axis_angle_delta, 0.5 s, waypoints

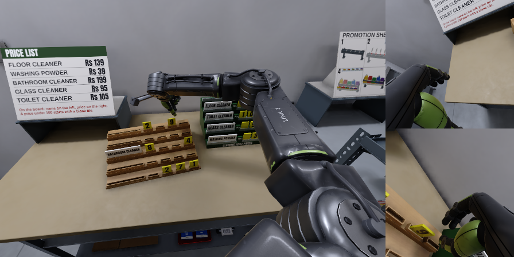R 621 -325 173, -7 -34 -94, 93 -37 6, 17, tips 15 31 124, 24 63 126, 7 63 125, -10 40 66, -21 39 59. L 450 276 335, 0 0 -100, -100 0 0, 96, tips 15 12 123, 21 -106 124, 4 -106 125, -13 -107 122, -28 -104 102. Base. Head -36 40. Camera 92 -49 569, 62 -45 -64, -59 -81 0

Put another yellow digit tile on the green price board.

right position: 0.3 1.8 -0.8; rotation: 0.64 0.38 0.67 0.1; gripper: 1.7; thumb: 0.0 0.0 0.0; index: 0.0 0.0 0.0; middle: 0.0 0.0 0.0; ring: 0.0 0.0 0.0; little: 0.0 0.0 -0.1
left position: 0.0 -0.1 0.0
base: 0.0 0.0 0.0
